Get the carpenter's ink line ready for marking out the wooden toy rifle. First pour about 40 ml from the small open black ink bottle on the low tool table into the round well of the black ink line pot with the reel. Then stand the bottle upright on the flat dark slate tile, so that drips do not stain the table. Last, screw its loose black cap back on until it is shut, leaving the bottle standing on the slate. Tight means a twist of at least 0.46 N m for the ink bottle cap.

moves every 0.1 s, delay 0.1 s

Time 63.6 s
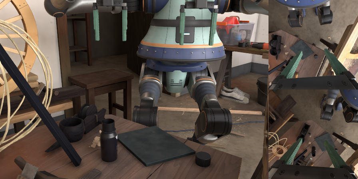C518 R481529463500600501600500493080e427500497 L550530448501600500600499493080e614500445

hold
R500502497498495501500e499498501 L500503497500498500500e503497500
R500505492496488502500e498493503 L500509493500496500500e506495500
R500508486494480502500e497492505 L500514489500493500500e508492500
R500511482491474503500e497497505 L500518485500491500500e508493501
R500512480490471504500e498503505 L500520483500490500500e506494500
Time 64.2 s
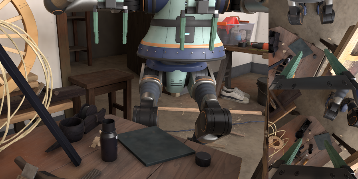C518 R481533457498600491598504521080e426498499 L550535443501600500600499503080e617498445

R501512480490470504500e498504506 L499521483500490500500e505494500
R501512480490470504500e497504508 L499521483500489501500e504499501
R501511480490471505500e497504508 L500520483500489501500
R501511479490471507500 L500521483500490500500
R501512480490471509500 L499521483499490500500
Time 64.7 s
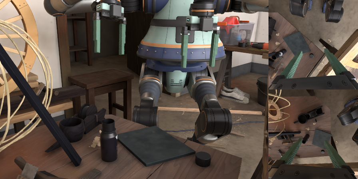C518 R481539446499596472571521568080e425500502 L550547433501600500597499523080e618499445

R501511480489471510500 L499521483499490500500
R501511480489472511500 L500520483500489500500
R500511480489473512500 L500520483500489500500
R500511479489472513500 L499521483500490501500
R501511480490473513500 L499521483499490501500
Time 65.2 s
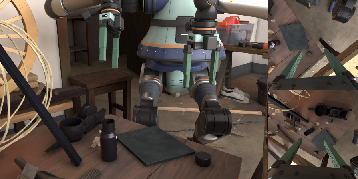C518 R481546435500588453520546586080e425503504 L549558424500600500591499542080e617504445

R501511480490474514500 L500521483499489500500
R501511480489476516500 L500520483500490500500
R500511481489477518500 L499520483500490500500
R501510481489476518500 L499520483499490500500
R501510481489477518500 L499520484500490500500
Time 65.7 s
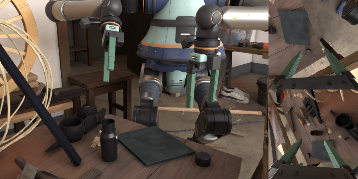C518 R482552424500577436464559572080e425506505 L549570415500600500581500559080e612509446

R500510481489478519500 L500520483500489500500
R501511481490479520500 L500521483499489500500
R501510481490480521500 L500521483499490500500
R501510481489481522500 L499520483500490500500
R501510480489481524500 L499520483500490501500
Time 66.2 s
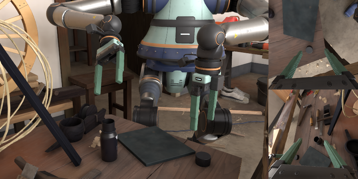C518 R482558413501563423420547537080e426510503 L549581405501600501567499574080e605514447

R500510481489482524500 L499520483499490501500
R501510481488483524500 L499518485499491500500
R501510481488484525500 L499514488499493500500
R501508484490486521500 L500508493500496500500
R501506489493489515500 L500503497500498500500
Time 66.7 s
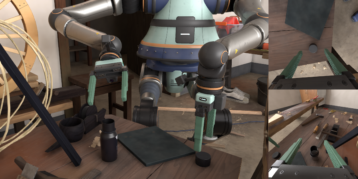C518 R483563403503547412400509502080e429514500 L548590398500600501556500583080e596517450

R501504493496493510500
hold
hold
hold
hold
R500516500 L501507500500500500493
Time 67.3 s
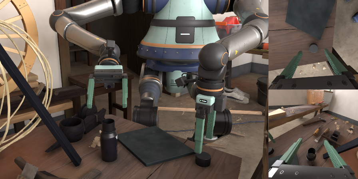C518 R483564401504544410400500495080e429515499 L548590398500600500555500583080e596517450

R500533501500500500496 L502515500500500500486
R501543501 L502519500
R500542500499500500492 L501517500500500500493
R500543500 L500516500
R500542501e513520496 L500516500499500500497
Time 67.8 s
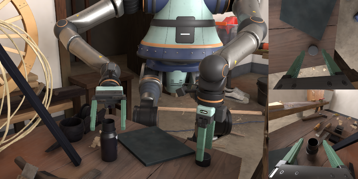C518 R483586402504543410400500495070e435526499 L549599398500600501555499584060e592520452

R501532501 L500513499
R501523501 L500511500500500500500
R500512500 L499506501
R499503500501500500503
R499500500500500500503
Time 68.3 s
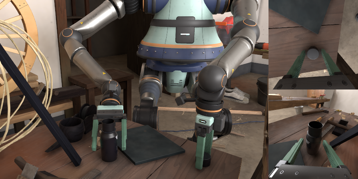C518 R483596402505544410400500495073e438531498 L549603398500600500555500583057e589522453

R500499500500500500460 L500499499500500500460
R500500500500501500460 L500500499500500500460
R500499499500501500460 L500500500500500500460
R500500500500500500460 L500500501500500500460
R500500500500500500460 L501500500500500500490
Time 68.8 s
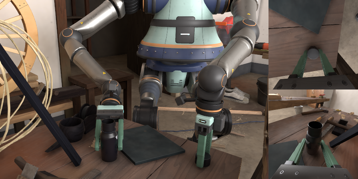C518 R483596402504544410400500496045e438531498 L549603398500600500555500583039e589522453

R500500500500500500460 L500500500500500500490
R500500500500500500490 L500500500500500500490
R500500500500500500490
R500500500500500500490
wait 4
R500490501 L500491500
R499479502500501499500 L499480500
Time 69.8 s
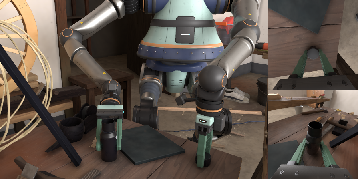C518 R483596402504544410400500496045e438531498 L549603398500600500555500583039e590522453

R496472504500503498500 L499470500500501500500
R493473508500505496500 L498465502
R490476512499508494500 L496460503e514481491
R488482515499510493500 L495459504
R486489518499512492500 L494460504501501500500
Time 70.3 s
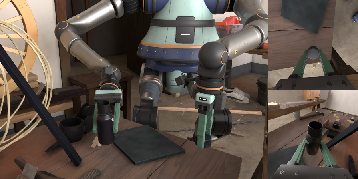C518 R480582407498543410400507506045e432524503 L548584399500600499556501583039e599513448

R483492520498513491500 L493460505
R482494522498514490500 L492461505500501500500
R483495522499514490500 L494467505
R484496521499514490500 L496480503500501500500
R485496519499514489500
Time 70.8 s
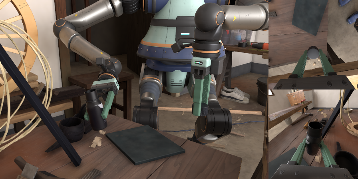C518 R471578418483543411408525530045e429522510 L544564402500600500557500582039e600506446

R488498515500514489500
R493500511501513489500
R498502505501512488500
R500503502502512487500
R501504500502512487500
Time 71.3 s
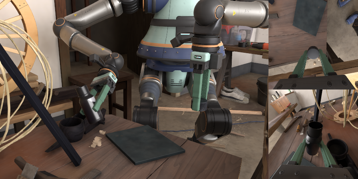C518 R466578424471549418426543552045e429523511 L544564402500600500558500582039e600506446

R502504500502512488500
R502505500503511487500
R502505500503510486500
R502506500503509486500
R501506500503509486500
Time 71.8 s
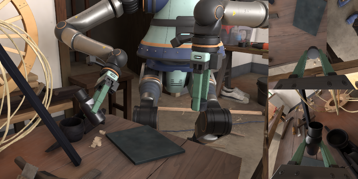C518 R467581424469562428454557569045e431526509 L544564402500600500558500582039e600506446

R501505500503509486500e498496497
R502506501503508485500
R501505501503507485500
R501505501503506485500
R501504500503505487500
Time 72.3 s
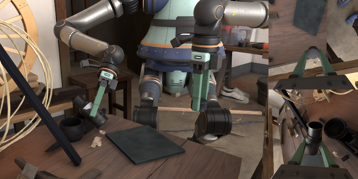C518 R468584424477573436480561576045e429524509 L544564402500600500558500582039e600506446

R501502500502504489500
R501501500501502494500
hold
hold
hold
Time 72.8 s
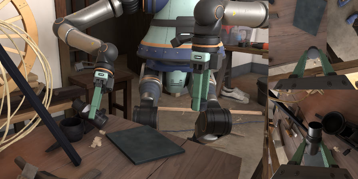C518 R468585424484577439492561579045e429522510 L544564402500600500558500582039e600506446

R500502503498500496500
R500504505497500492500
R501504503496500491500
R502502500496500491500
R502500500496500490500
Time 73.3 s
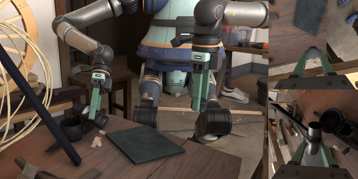C518 R469587426493575434500566575045e427520514 L544564402500600500558500582039e600506446

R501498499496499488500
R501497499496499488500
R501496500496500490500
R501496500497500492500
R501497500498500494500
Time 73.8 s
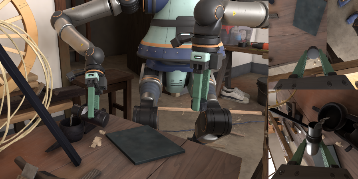C518 R470585425508570429513570571045e424515519 L544564402500600500558500582039e600506446

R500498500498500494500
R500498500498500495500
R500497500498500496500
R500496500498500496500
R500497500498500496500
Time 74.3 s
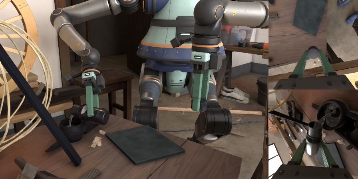C518 R470584425514567427520571568045e423513521 L544564402500600500558500582039e600506446

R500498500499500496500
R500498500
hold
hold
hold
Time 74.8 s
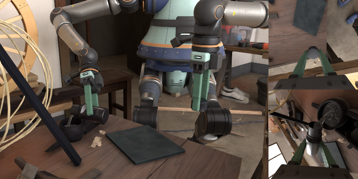C518 R470583425517565426522570567045e423512522 L544564402500600500558500582039e600506446

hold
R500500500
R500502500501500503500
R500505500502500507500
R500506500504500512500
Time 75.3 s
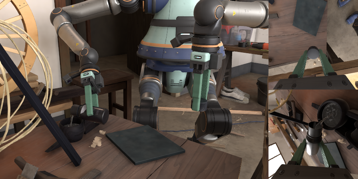C518 R470584425513567427518571568045e424514521 L544564402500600500558500582039e600506446

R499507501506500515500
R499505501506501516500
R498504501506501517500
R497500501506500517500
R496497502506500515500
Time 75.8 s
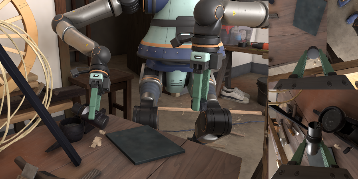C518 R469587426491576435498565576045e427520514 L544564402500600500558500582039e600506446

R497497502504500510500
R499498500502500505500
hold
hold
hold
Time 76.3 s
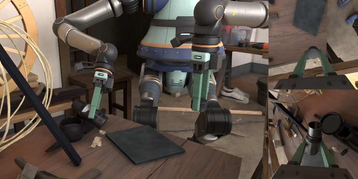C518 R468586426483577438491561579045e428522511 L544564402500600500558500582039e600506446

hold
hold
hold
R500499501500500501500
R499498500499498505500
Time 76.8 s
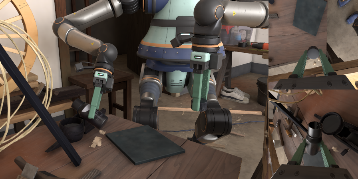C518 R468586426483577438491561579045e428522511 L544564402500600500558500582039e600506446

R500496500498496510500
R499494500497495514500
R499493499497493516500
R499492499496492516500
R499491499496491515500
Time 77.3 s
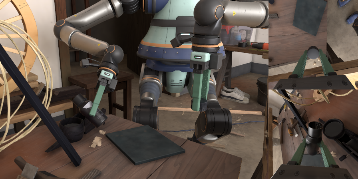C518 R467582426472568432467560573045e430525509 L544564402500600500558500582039e600506446

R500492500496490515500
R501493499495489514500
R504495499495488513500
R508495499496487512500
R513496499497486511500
